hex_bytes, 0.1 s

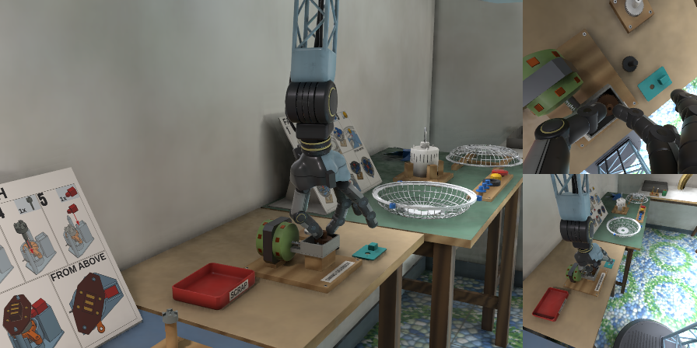R 123 386 1158, 11 97 22, 94 -17 30, 8, tips 0 -17 175, 30 97 175, 0 14 178, -30 97 175. Camera 480, -1 23 97, 100 2 0

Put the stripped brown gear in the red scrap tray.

8028057E5800800800FFF800800800800800800800800800800800800
